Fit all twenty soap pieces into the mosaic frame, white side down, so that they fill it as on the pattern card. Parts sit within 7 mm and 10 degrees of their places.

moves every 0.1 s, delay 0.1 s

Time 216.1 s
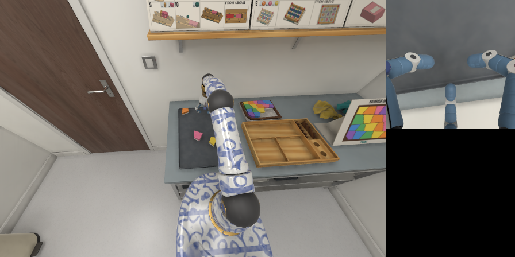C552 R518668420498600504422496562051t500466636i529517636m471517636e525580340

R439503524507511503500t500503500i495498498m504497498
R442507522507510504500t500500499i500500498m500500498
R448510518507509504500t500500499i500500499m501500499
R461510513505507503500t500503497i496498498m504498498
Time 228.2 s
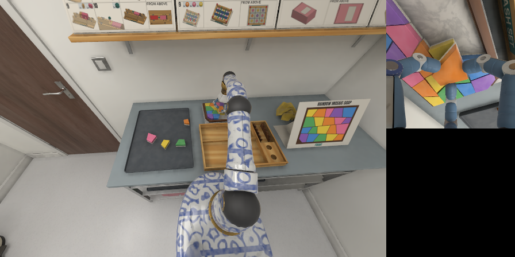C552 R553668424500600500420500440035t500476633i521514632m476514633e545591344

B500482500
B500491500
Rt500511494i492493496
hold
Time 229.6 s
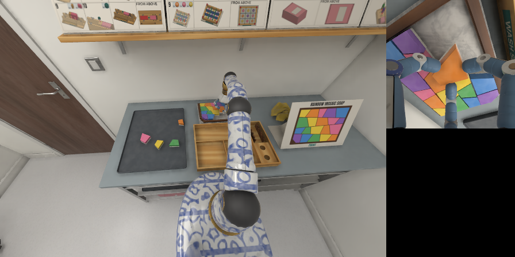C552 R555669423500600499420500440035t500476633i521514633m477514633e546593344

R504504499499500500500
R501505499
R499506500
R498504501
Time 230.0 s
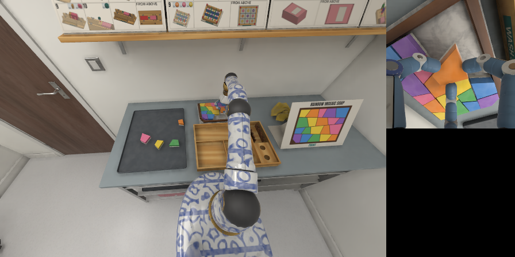C552 R556671423500600498421499439035t500476633i521514633m477514633e547595345

R498503501
R498504502500499500500
R498504502
R499505501
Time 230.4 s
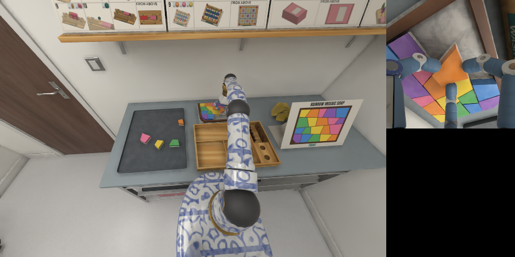C552 R555673424500600498421499439035t500476633i521514633m477514633e547597345

R500504501
R500504500
R499503500
R499502500
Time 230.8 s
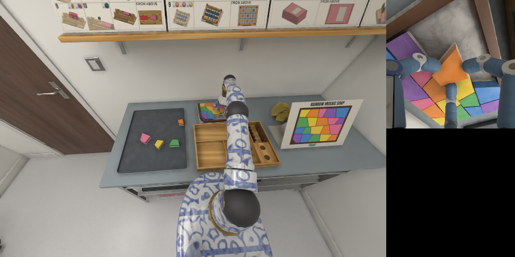C552 R555675424500600498421499438035t500476633i521514633m477514633e547599346

hold
hold
hold
Rt500506496i496497498m507494496
Rt500501500i499500500m501499500
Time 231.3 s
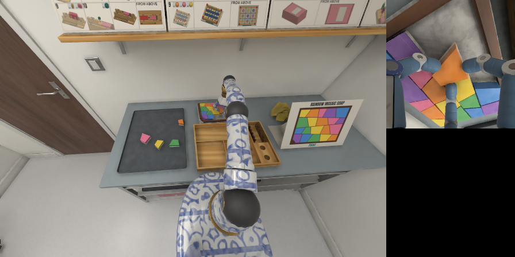C552 R555676424500600498421499439035t500476633i521514633m477514633e547599346

Rt500499500i501500500m499500500
Rt500498500i502501500m498501500
Rt500497500i503501500m497501500
Rt500496500m498501500
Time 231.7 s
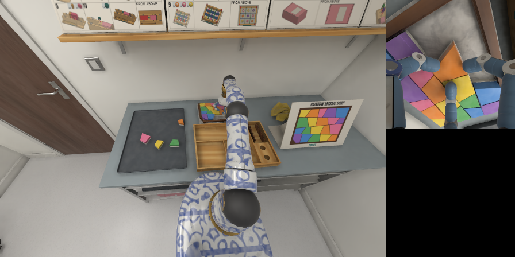C552 R555676424500600498421499438038t500475633i523514633m476515633e547599346

Rm500500499
Rt500498499
R500499500
R501497500m500499500
R500493499i501499500
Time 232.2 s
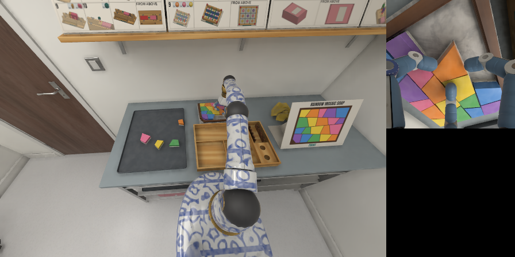C552 R555675424500600498421499439042t500471633i524515633m475515632e547599346

R498487498500501500500
R492485495500504500500
R483488488500509499500
R470492479500516499500
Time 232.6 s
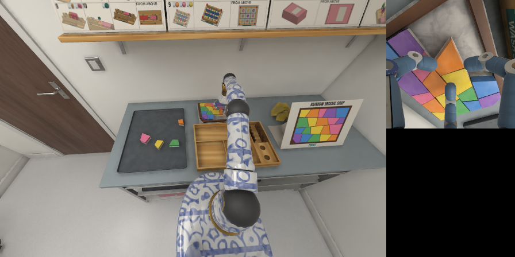C552 R554671423500600498420499441042t500471633i525514633m475514632e546595345

R458494469500522500500
R450496463500526500500
R447498460500529500500
R447499459500530500500
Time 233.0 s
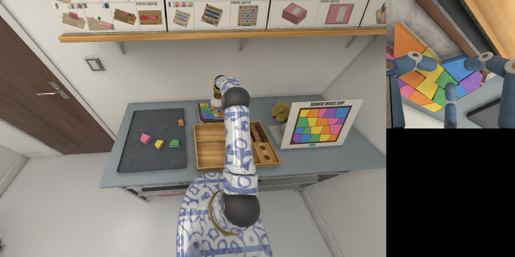C552 R537669411501600499405500467042t500471633i525514633m475514632e536574337

R446500459499530500500
R446500460499530500500
R446501461500529500500e462482476
R446501460500529500500
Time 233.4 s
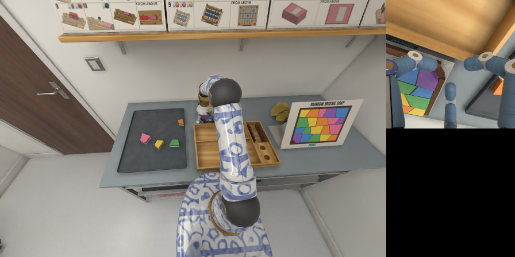C552 R514669394500600499401500512042t500471633i525514633m475514632e522561327

R445500460499530500500
R445501460499530500500
R446503460500529500500
R447505461500528500500
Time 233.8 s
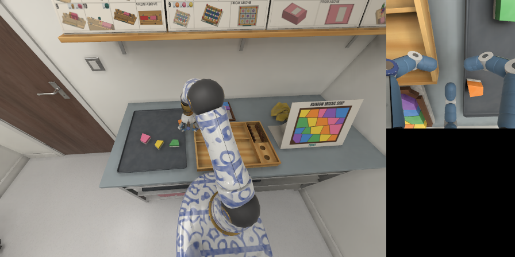C552 R491669377500600500415500553042t500471633i525514633m475514632e507556315

R453507465500526500500
R462508472500521500500
R473507479499515500500
R484505488499509501500
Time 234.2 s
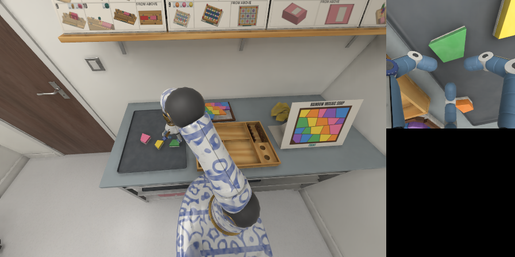C552 R471672362501600500441500581042t500471633i525514633m475514632e495555306

R493502495500504501500
hold
hold
hold
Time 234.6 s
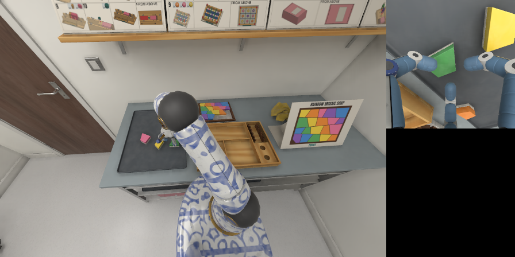C552 R467673358500600500448500586042t500471633i525514633m475514632e492556304

R500502500t500496501i504503501m496503502
R500505500t500493506i507505506m493505507
R500508501t500493506
R500509501m496502504
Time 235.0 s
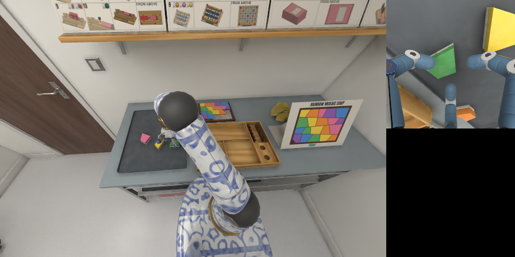C552 R467675358500600500448500586053t500466636i530517637m470518637e492556304

R500512501
R500513501t500499500
R500509500
hold
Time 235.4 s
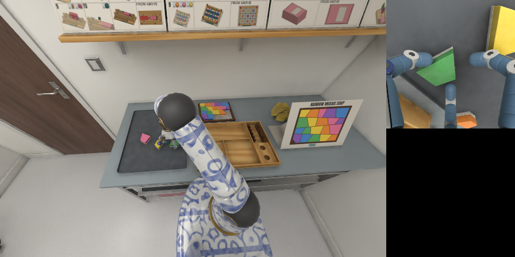C552 R466680359500600500448500586058t500463639i532519639m468519639e491559307

Rt500499500
Rt500500501
Rt500502499i498498497m502499497
Rt500509494i493495494m507496494
Rt500510495i498498499m502499499
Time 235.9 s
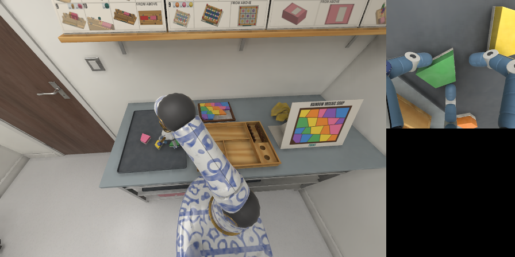C552 R466680359500600500448500586056t500464638i531518637m469518638e491559307

Rt500502499i497499500m503498500
Rt500501500i495498499m505497499
Rt500502499i491495496m510494496
Rt500504499m507496497
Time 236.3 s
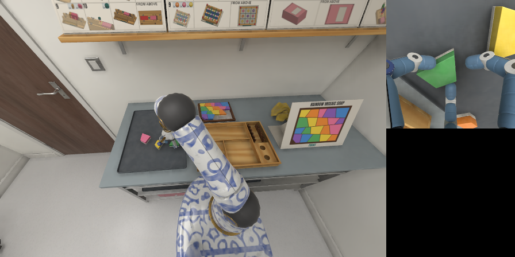C552 R466680359500600500448500586045t500469635i526515635m473516636e491559307

Rt500506496i494496494m506495494
Rt500510494i494497495m507493494
hold
Ri498499499m506491495
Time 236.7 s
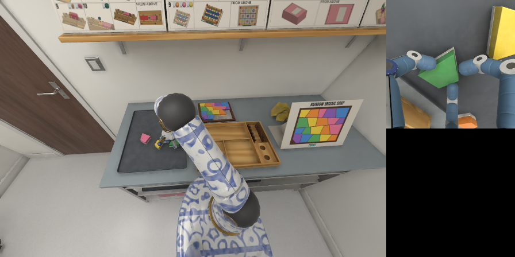C552 R466680359500600500448500586037t500470634i517510629m476518634e491559307

R500499500t500508496m505489495
R500495500
R501489499
R501481500
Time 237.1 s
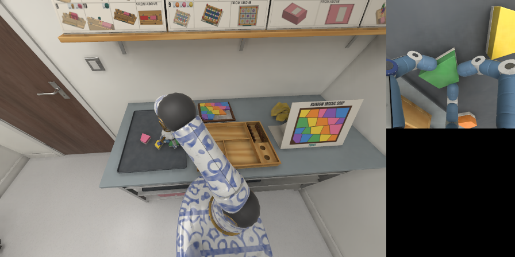C552 R466679358500600500448500586036t500470633i516510629m476518634e491559307

R502474501
R504472503
R508475505m505488495e507490492
R518482512
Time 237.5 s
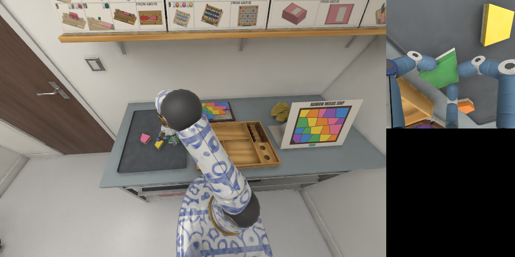C552 R468668359500600500448500585036t500470633i516510629m475518634e494554303

R528489520500501500500
R540492530
R547492536500501499500
R550495537
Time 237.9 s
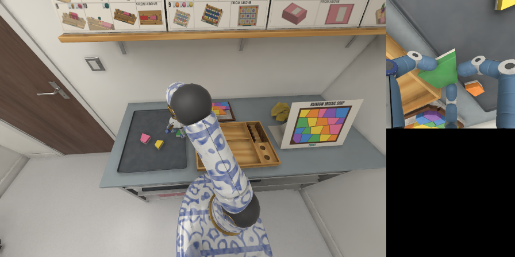C552 R481663369500600500449500586037t500470633i516510629m474517634e500552306

R550499537500501500500
R552500537500501500500
R554500537
R554500537500501500500
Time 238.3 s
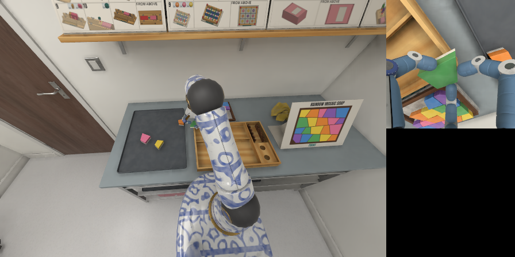C552 R503663386500600499450501587037t500470633i516510629m474517634e509555316

R553499538
R552500538501501500500e521522526
R550503537501501499500
R544507533501501499500
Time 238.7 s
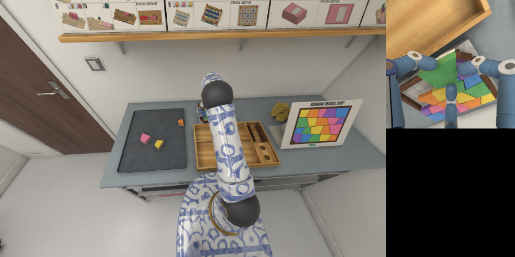C552 R526663402500600499451501587037t500470633i516510629m473517634e519564328

R538510527
R528511519
R518509512
R509505507501501500500
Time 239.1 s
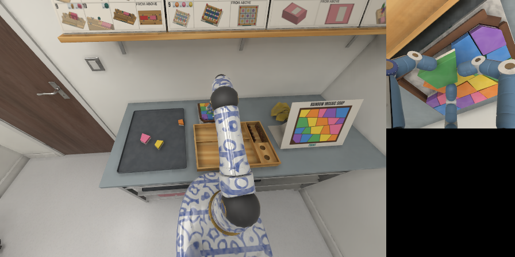C552 R541667412500600499452501588037t500470633i516510629m473517634e528575337

hold
hold
hold
R500500499501499500500
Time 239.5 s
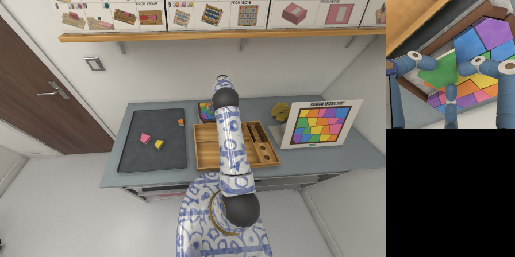C552 R542668414500600500452500588037t500470633i516510629m473517634e529577338

R500502497502496500500
R500503496502495500500
R500504496502494500500
R500504496502494500500
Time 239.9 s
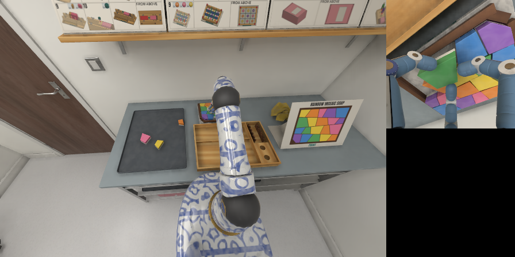C552 R542669413500600502448498585037t500470633i516510629m473517634e529575337

R500504497502496500500
R500505499
R500506500
R500505501
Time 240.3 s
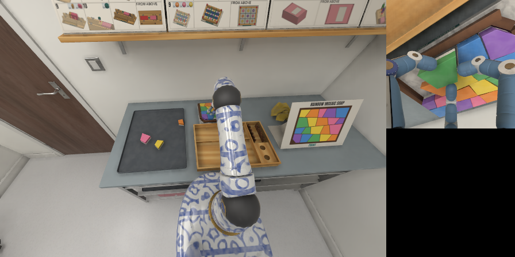C552 R542671412500600504444497582037t500470633i516510629m473517634e529574336

R499504502500499500500
R499504503
R499504503
R499505501
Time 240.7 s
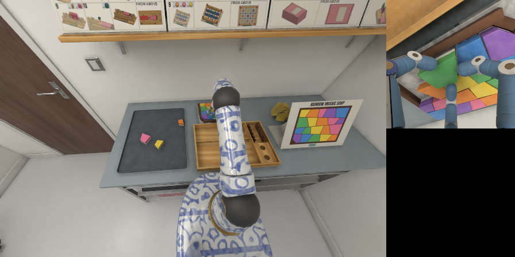C552 R542673413500600504443497582037t500470633i516510629m473517634e529575337

R500505500
R500505500
hold
hold
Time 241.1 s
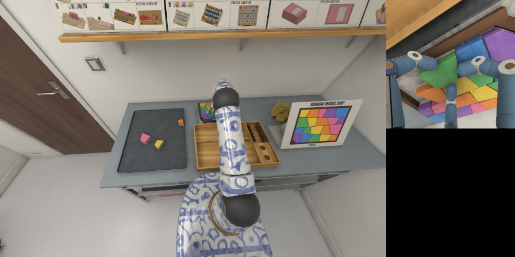C552 R542676413500600504443497582037t500470633i516510629m473517634e529577338

Rt500509495
hold
R500500500t500506497m506493497
Rt500502499m502497499
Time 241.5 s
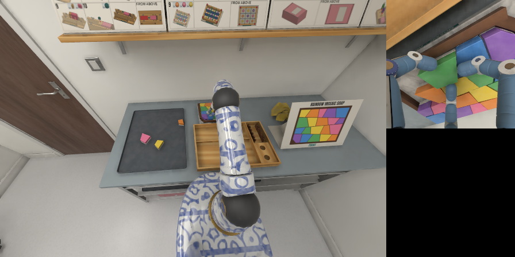C552 R542676413500600504443497582037t500471633i516510629m473517634e529577338

Rt500499500m500500501
R501499499t500498500i502501500m499501502
Rt500497500m498501503
Rt500495502i509505504m495503507
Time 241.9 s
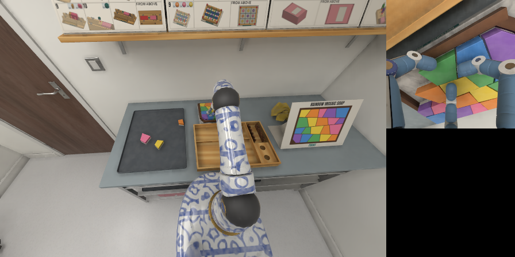C552 R542676413500600504443497582039t500470633i517510629m473517635e529577338

Ri511506506m495502505
Ri510506506m495502504
Rm494502502
Rt500501500i503502502m493503503
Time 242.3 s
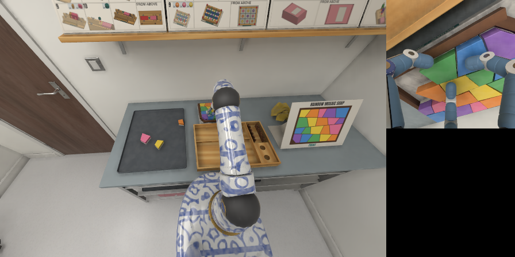C552 R542675413500600505443496582050t500465635i527516634m471517639e529576338

R500502500t500501500m492503503
R500501500m492504502
R500498500499500500500t500499501i501500500m492504502
R499492499
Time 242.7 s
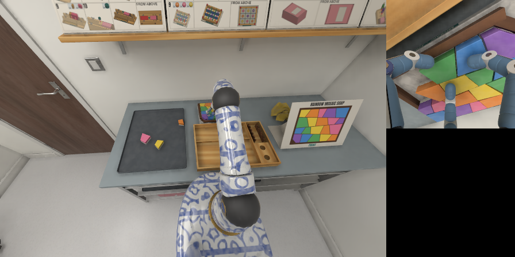C552 R542675413500600505443496582054t500466635i529517636m467519640e529576338

R494486497m498501501
R482487493500499500500m504498498
R469491488m507497496
R454495484499499500500m507497495
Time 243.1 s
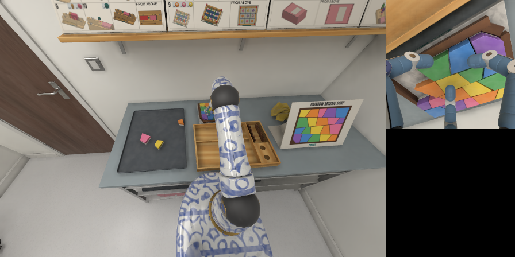C552 R536670411500600504442497581057t500465636i530517636m465520640e527573336

R443497480499498500500m504498496
R437497478499498500500e466490484
R435498477
R435499477499498500500
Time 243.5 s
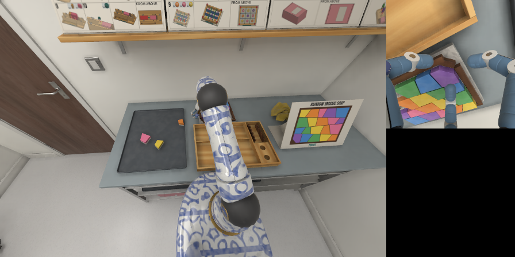C552 R512668402500600504441497580053t500465636i530517636m470517636e515567329

R435500477
R435500475499498500500
R434500474498498500500
R434499474
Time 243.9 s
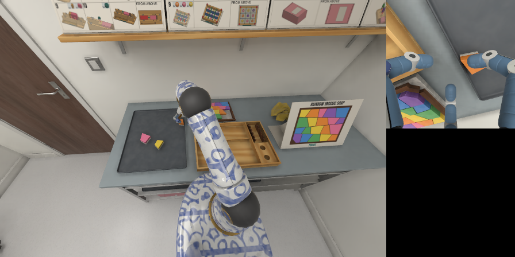C552 R484668391501600503438498579053t500465636i530517636m470517636e502565322

R434500475499499500500
R434500475499498500500e469511485
R435502476499498501500e470515486
R436503476500498501500
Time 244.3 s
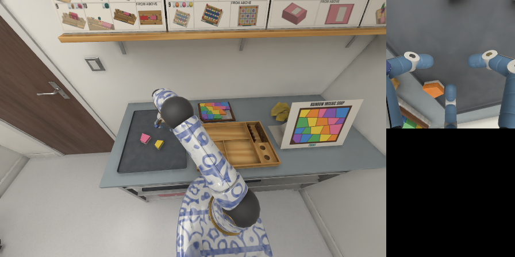C552 R455669380501600501437500577053t500465636i530517636m470517636e489569316

R438505476500498501500
R442507477
R449509480499499501500
R462509485
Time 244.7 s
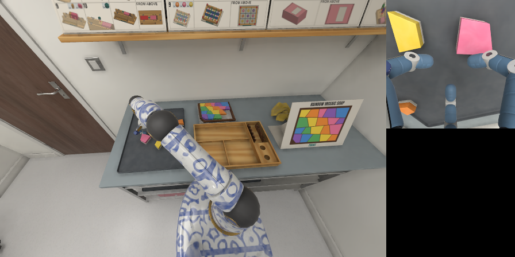C552 R429671370501600501435500576053t500465636i530517636m470517636e478578311

R476507490500499501500
R490503495
hold
hold
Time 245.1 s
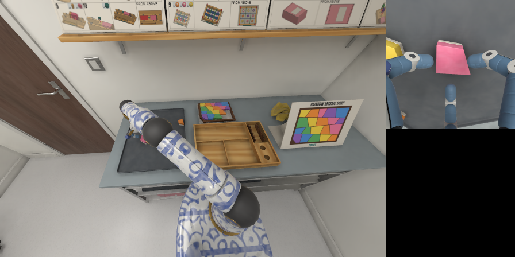C552 R420674366500600500434500575053t500465636i530517636m470517636e473585310

hold
hold
R500507500t500498503i504502505m496502505
R500514501t500495505i505503506m495503506
R501517501t500496505
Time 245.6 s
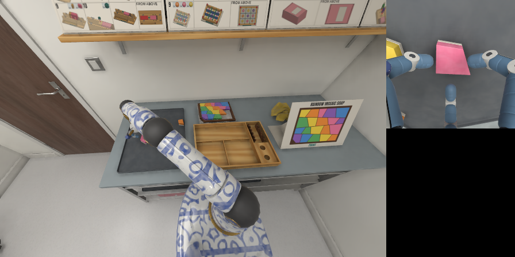C552 R420675367500600500434500575055t500465637i531518637m469518637e473585310

R501515500
R500509499500499500500m500500501
hold
R501500500500500500500
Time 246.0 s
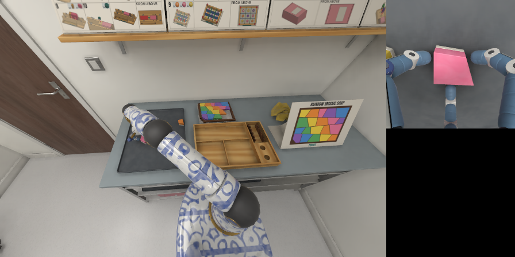C552 R421681367500600500434500575064t500461642i535520642m465520641e472589311

Rt500499500
Rt500501498i497498497m503498497
Rt500506494i492496491m508496491
Rt500512491i489494491m510494491
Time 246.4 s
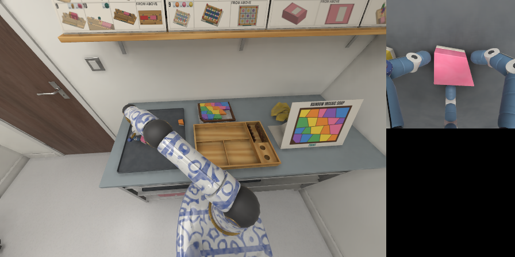C552 R421681367500600500434500575063t500460641i534520641m466520641e472588311

Ri491495494m509495494
Rt500506499i500500501m500500501
Rt500501504i496497500m504498500
Rt500502503i492494497m508495497
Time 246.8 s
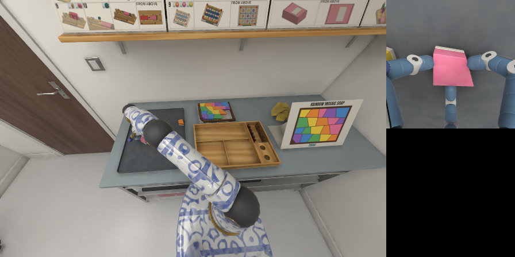C552 R421681367500600500434500575050t500467636i528517635m472517635e472588311

Rt500504501i489493495m510494496
Rt500506498i489493492m510494493
Rt500508495m510496494
Rt500508494i490495494
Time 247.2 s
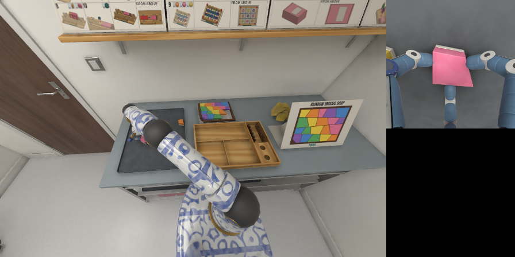C552 R421681367500600500434500575048t500466640i527515634m473515635e472588311

Rm509497495
Rm509497496
R500499500
R500494500
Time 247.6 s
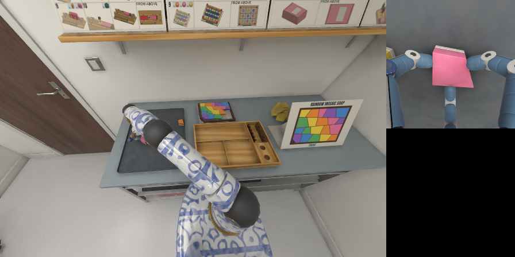C552 R421681367500600500434500575048t500467637i527516633m473515633e472588311

R500487500
R500479500
R501473501
R506473503i491494496
